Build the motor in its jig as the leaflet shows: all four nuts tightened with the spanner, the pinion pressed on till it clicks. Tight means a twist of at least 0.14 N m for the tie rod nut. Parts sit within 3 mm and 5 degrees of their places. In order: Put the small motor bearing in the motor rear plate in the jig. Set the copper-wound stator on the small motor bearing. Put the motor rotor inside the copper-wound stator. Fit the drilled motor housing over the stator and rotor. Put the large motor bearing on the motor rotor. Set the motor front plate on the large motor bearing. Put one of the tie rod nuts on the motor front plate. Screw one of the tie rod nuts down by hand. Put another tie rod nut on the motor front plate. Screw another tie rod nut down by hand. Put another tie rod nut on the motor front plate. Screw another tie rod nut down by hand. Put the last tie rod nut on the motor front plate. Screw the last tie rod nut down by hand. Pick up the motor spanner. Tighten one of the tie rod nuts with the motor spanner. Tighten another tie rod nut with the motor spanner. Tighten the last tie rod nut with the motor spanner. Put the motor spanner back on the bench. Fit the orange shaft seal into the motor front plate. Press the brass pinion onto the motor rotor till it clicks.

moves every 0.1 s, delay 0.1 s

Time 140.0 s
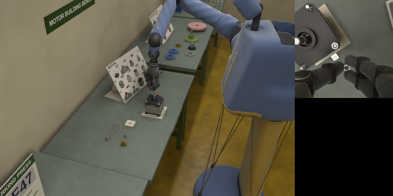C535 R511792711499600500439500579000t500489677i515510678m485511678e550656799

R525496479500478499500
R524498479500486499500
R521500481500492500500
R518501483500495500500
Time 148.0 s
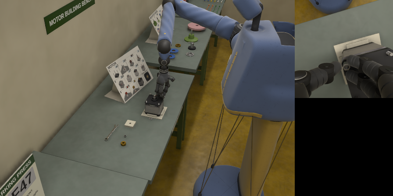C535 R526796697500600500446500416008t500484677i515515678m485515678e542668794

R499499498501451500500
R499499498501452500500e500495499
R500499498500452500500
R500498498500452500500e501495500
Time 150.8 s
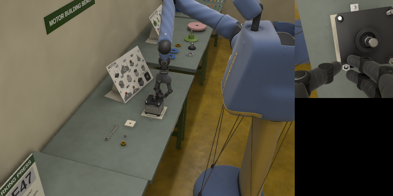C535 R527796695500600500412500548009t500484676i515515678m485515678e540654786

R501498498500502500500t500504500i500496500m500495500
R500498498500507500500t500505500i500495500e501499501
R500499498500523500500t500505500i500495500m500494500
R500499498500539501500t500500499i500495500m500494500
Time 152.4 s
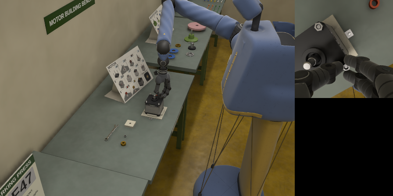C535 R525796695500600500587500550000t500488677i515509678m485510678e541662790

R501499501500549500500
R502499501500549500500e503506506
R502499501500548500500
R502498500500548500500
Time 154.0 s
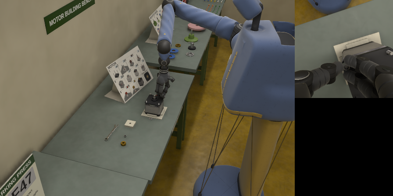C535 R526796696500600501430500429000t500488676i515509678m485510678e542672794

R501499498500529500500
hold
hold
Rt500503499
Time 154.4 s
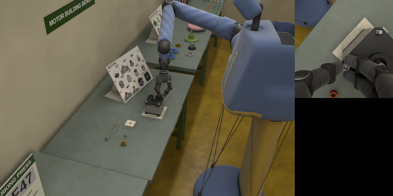C535 R527796696500600500406500465000t500488677i515509678m485509678e541674795

Ri500499499m500498499
R500497499500496500500t500502499i500501499m500500499e503496504
R500496499500490500500t500498500i500504500m500503500
R500497499500475501500t500496500i500505501m500506501
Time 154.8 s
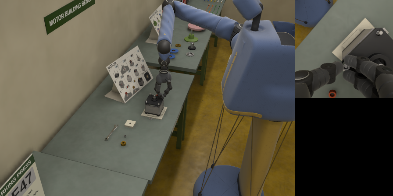C535 R527796696500600500408500461000t500487677i515510677m485509677e542673795

R500498500500460501500i500505501e503498502
R500499500500453500500
R500498500500452500500e503495502
R500499500501452500500m500501500
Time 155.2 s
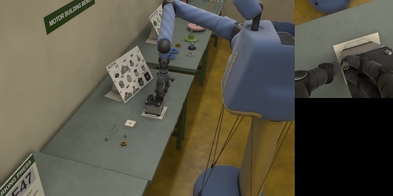C535 R526796696500600500444500417008t500484677i515515678m485514678e542671795

R500498499501452500500
R500499498501452500500e500496499
R499499499500452500500
R499499499500452500500e502495500
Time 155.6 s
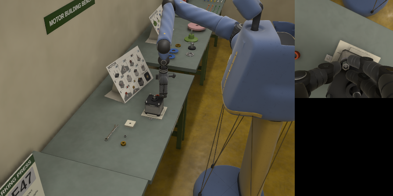C535 R526796696500600500513500401009t500484677i515515678m485515678e542669794

R500499498500452500500
R500498497501452501500
R500498498501452501500e500495499
R500499498500452500500
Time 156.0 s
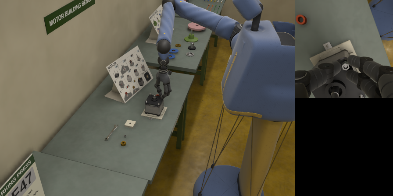C535 R525796696499600500574501433009t500484677i515515678m485515678e541667793

R500499497500452500500e501495500
R500499497500452500500
R500498497501452500500e499494497
R501499498501452500500
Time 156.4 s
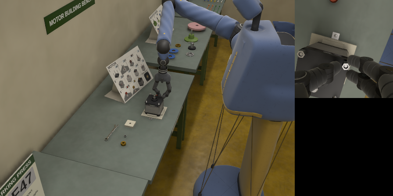C535 R525796695500600500600500498009t500484677i515515678m485515678e541664791

R501499497500452500500e501495500
R502499497500452500500
R502498498500453501500
R502498498500452501500e501495498
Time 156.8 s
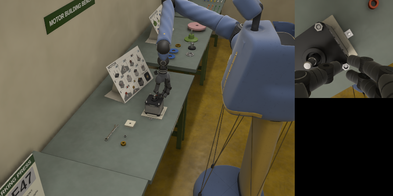C535 R525796695500600500577500564009t500484677i515515678m485515678e540661789

R502499498500452500500
R502499498501452500500
R503499499500452500500e502494499
R503498499500452500500
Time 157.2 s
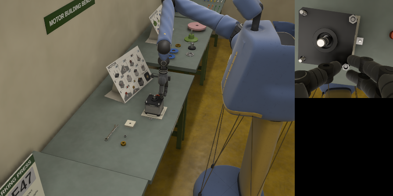C535 R525796694500600500516500599009t500484677i515515678m485515678e540659788

R503498499500452500500
R502499499500452500500e502496501
R502500500500453500500
R502500500501452500500
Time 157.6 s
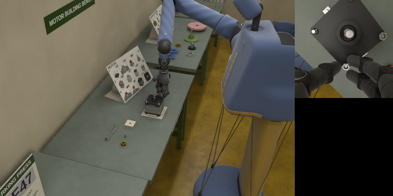C535 R526796695500600500447500585009t500484677i515515678m485515678e540656787

R502500500501455500500e500497499
R501500499500472500500
R501499499500490500500
hold
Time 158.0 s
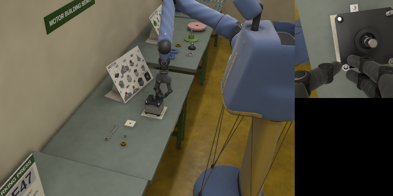C535 R527796695500600500412500548009t500484677i515515678m485515678e540654786

hold
R501499498500502500500t500504500i500495500m500495500
R501499498500507500500t500505500i500494500m500494500
R500499498500523500500t500505500i500494500m500494500e501504504
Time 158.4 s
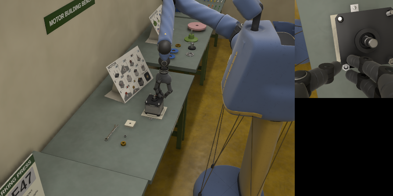C535 R527796695500600500413500550005t500485677i515513679m485513679e540654786

R500499498500539500500t500505500i500494500m500495500
R500499498500547500500t500503499i500498499m500498499e501507505
R500499499500548501500t500504498i500498498m500497498
R499499499500549501500
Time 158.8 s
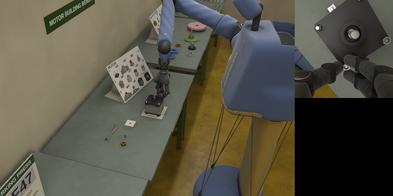C535 R526796695500600500454500589000t500488677i515509679m485510679e540656786

R499499499500549500500e501508505
R499499499500548500500
R499499499500548500500e501507505
R499499500500549500500
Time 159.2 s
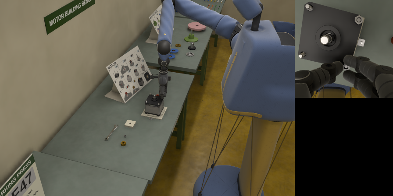C535 R526796694500600500523500597000t500488677i515509677m485509678e540659788

R500499500500548500500e502507506
R500499500500548500500
R500499500500548500500e502507506
R500499501500549500500
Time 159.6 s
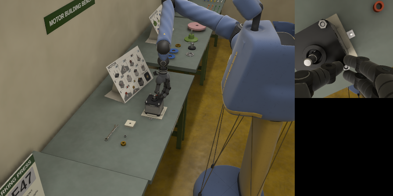C535 R525796695500600500581500558000t500488677i515509677m485509678e540662789

R501499501500549500500e503506506
R501499501500548500500
R501498500500548500500
R502499500500548500500e502508506
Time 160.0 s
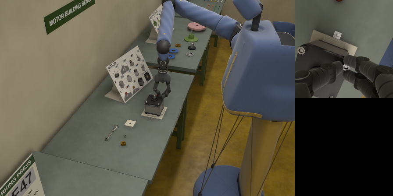C535 R525796695500600500599500490000t500488677i515509677m485509678e541664791

R502499500500548500500
R502498500500548500500e502506504
R503499500500549500500
R503499500500548500500e502507504
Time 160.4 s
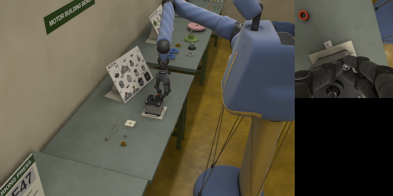C535 R525796696499600500568500427000t500488677i515509677m485509678e541667793

R503499499500548500500
R503499499500548500500e502507505
R503499499499549500500
R503499498499549500500e503507506
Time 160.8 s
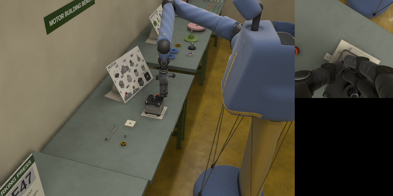C535 R526796696499600500503500400000t500488677i515509677m485509678e542669794

R502499498500548499500
R502499498500548499500e501505503
R502499497500549500500
R502498497500548501500
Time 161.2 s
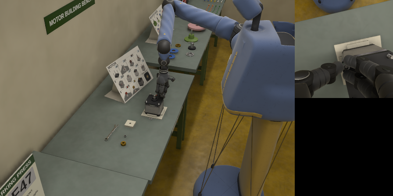C535 R526796696500600500436500423000t500488677i515509677m485509678e542671794

R502499497500545500500e501506503
R501499498500529500500
hold
hold
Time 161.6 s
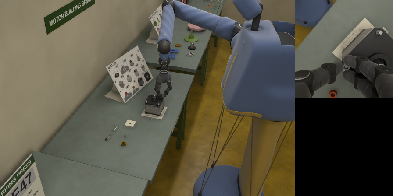C535 R527796696500600501406500465000t500488677i515508677m485509678e541673794

Rm500498499
Ri500498500
R500497499500496500500t500501499i500501500m500500499
R500496499500490500500t500497499i500505500m500505500
R500497499500476500500t500494500i500508501m500508501
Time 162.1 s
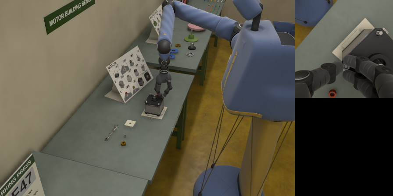C535 R527796696500600501408500461000t500487677i515509677m485509677e541673794

R499498500500461500500t500494500e503496503
R498499500500454500500
R498499499500452500500i500502500m500502500e502495501
R499499498500452500500
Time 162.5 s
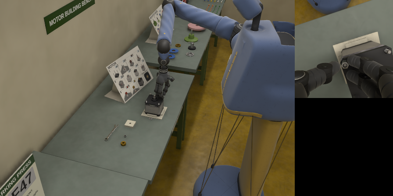C535 R526796696500600500443500418012t500481676i515516678m485516678e542671795

R498498497501451501500
R499498497501451501500e499495498
R500499497500451500500
R501499497500451500500e501494499
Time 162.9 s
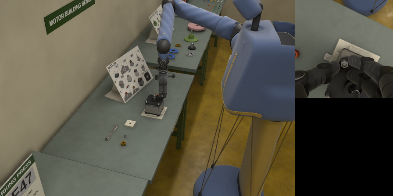C535 R525795695500600500513500401013t500481676i515517678m485517678e541669793

R501499497501452500500
R501498497501452500500
R502499497500451500500e501497500
R502499498500451500500
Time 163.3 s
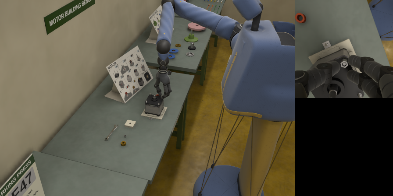C535 R525796695500600500575500434013t500481676i515517678m485517678e540666791

R502499498500451500500
R502499498500452501500e502495501
R503499498500451501500
R503498499501451500500
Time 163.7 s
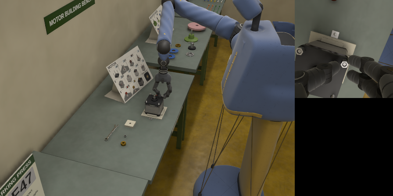C535 R525796694500600500600500500013t500481676i515517678m485517678e540664790

R503499499501452500500e501495500
R502499499500451500500
R503498499500451500500e502495501
R503498500500451500500
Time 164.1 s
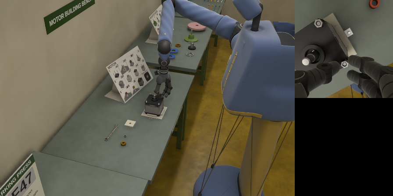C535 R526796694500600500575500567013t500481676i515517678m485517678e540661789

R502499500500451500500e502495500
R502500501500451500500
R501499500500451501500
R501500501500452501500e503496502
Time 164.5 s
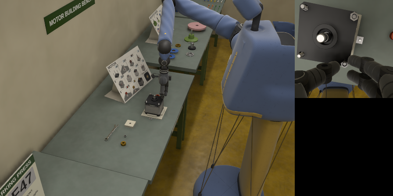C535 R527796695500600500511500599013t500481676i515517678m485517678e541659789

R501500501501464500500
R501499499501483500500
hold
R501499499
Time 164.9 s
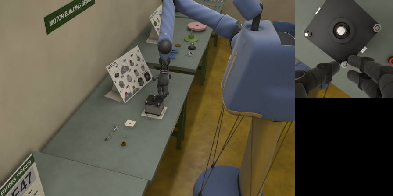C535 R527796695500600501470499595013t500481676i515517678m485517678e541657788

hold
hold
R500499499500502500500t500505500i500495500m500495500
R500499498500507500500
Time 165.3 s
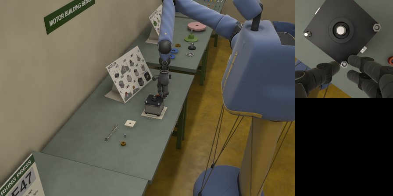C535 R527796696500600500470500596013t500481676i515517678m485517678e541657788

R500499498500522500500i500495500m500495500
R500499498500538500500t500499500i500495500m500495500e501507505
R500500498500546500500i500500499m500495500
R501500497500548500500t500502499i500499499m500500499e500507503
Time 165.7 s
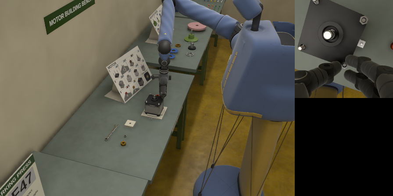C535 R526796695500600500510500600004t500484677i515511679m485510678e541659788

R501499497500549500500t500505499i500497499m500499499
R500498497500550500500t500508497i500494498m500497498
R500499498500549500500t500508497i500493498m500496498e501506505
R500499499500549500500
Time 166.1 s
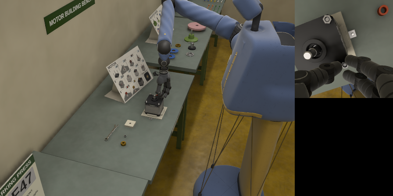C535 R526796694500600500574500568001t500486676i515511678m485508677e540662789

R500499498500549500500
R500500499500549500500e501508504
R500500499500549500500
R500499499500549500500
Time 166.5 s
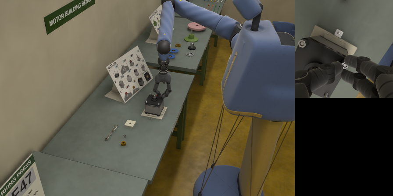C535 R525796695500600500600500501000t500487676i515510678m485506676e540664790

R500499499500549500500e501508504
R500500499500549500500t500503499i500498499m500502501
R500500499499549500500e503507505
R500499499499549500500
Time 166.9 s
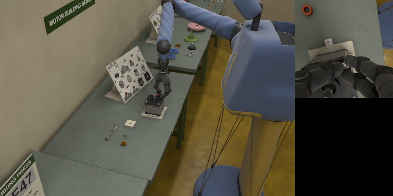C535 R525796695500600501581501442000t500487676i515509678m485506676e540666791

R500499499500549500500
R500500499500549500500e502507506
R500500499499550500500
R500499500499550500500
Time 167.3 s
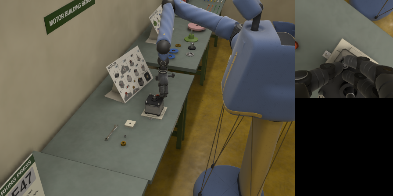C535 R525796696500600500513500401000t500487676i515509677m485508676e541669793

R500499500500549500500e503507507
R501500500500549500500
R501500500500549500500e503507506
R501499500500550500500
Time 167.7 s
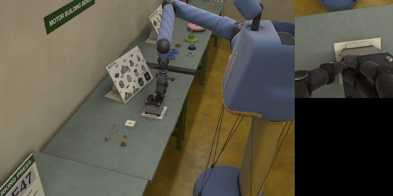C535 R525796696500600500443500418000t500487676i515509677m485508676e541672794

R501499500500550500500e503505505
R501500500500537501500
R500500500500517501500
hold
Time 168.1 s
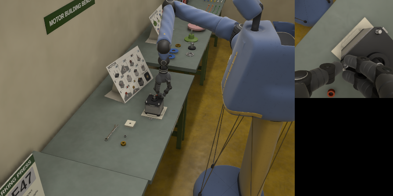C535 R526796696500600500407500464000t500487676i515509677m485508676e542673795

hold
hold
R500499499e501495500
R500496500t500500499i500502500m500504501e502487500
R500488501t500497501i500506501m500507502e504477498
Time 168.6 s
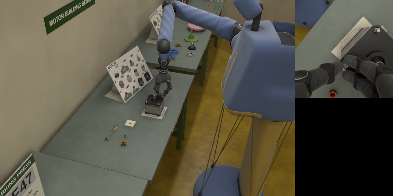C535 R526796696500600500406500466000t500487676i515509677m485508676e542673795

R500479504t500496501i500507501m500508502e509475504
R502478512t500496501m500506501e516482513
R502483522500499500500e523491524
R502491536500495499500e531498533
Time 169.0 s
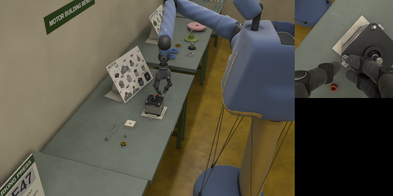C535 R526790699499600500406499465009t500483677i515515678m485515678e545663796

R502497547500489500500e539503540
R503504555500480500500e545509544
R503508558501472500500e547511543
R502510558501468500500e547512539
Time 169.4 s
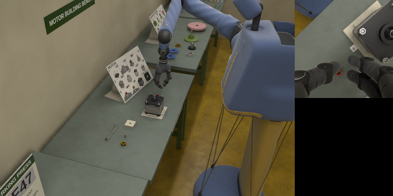C535 R526789718500600499413500450012t500482677i515516678m485517678e561663813

R502510556501467500500e545511533
R503510555501467500500e546511532
R503509554501468501500e545513528
R503510554502468501500e545517527
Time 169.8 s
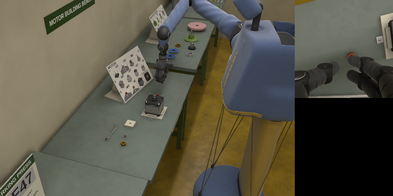C535 R527793743500600499446499416012t500482677i515516678m485517678e581668828

R503510553502468501500e541519522
R503510553501468500500e541515520
R502509553501468500500
R502510554502467501500
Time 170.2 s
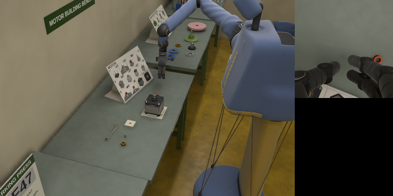C535 R528798767500600499491499400012t500482677i515516678m485517678e600674838

R503510555502467501500
R503510555501467500500e533509511
R502509555501467500500e528506508
R502509554501468501500e524507506
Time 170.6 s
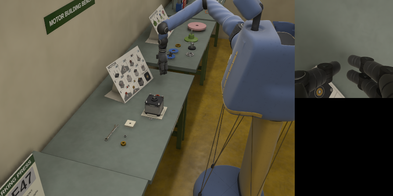C535 R529803788500600499533499406012t500482677i515516678m485517678e615679844

R503509551502469501500e523512506
R503509548502471501500
R502509542501474500500
R501507537501478500500
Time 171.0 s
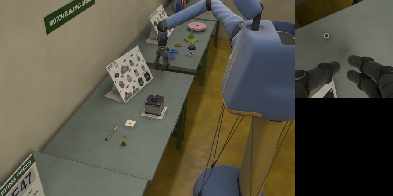C535 R530808813500600499575500434012t500482677i515516678m485517678e625683846

R502509530501482501500e509512502
R502511523501486501500e507513502
R502512514501491500500
R500511506501495500500
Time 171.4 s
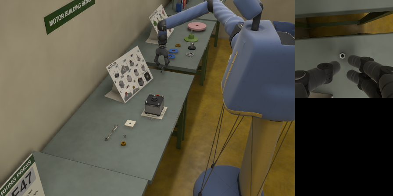C535 R530813827500600499591500458012t500482677i515516678m485517678e629687847

R500507501
R500501499501500501500
hold
hold
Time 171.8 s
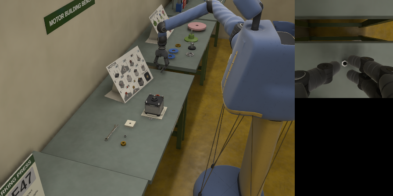C535 R530817829500600500592500462012t500482677i515516678m485517678e628688847

R501498499
hold
R500500499
R500505498
R499509498e496507500
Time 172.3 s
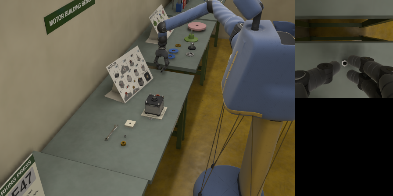C535 R530817829500600500592500462012t500482677i515516678m485517678e628688847

R499511498500499500500e496509500
R500509498e496507500
R500506498e497505500
R501504499
